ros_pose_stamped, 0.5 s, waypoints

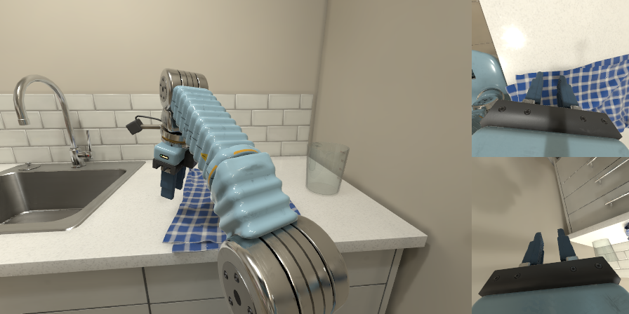R 306 139 990, 37 53 -76, -82 58 0, 30. L -129 535 998, -22 21 -95, 33 94 14, 30. Camera -21 94 1204, 9 95 -29, 100 -9 0
right_pose: {position: {x: 0.3059, y: 0.1389, z: 0.9903}, orientation: {x: -0.433, y: 0.833, z: 0.158, w: 0.306}}
right_gripper: {position: 0.0302}
left_pose: {position: {x: -0.1285, y: 0.5349, z: 0.9983}, orientation: {x: -0.156, y: -0.976, z: -0.089, w: 0.125}}
left_gripper: {position: 0.0299}

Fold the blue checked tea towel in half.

right_pose: {position: {x: 0.3059, y: 0.1390, z: 0.9902}, orientation: {x: -0.433, y: 0.833, z: 0.158, w: 0.305}}
left_pose: {position: {x: -0.1417, y: 0.4614, z: 0.9724}, orientation: {x: 0.000, y: -0.993, z: 0.000, w: 0.122}}
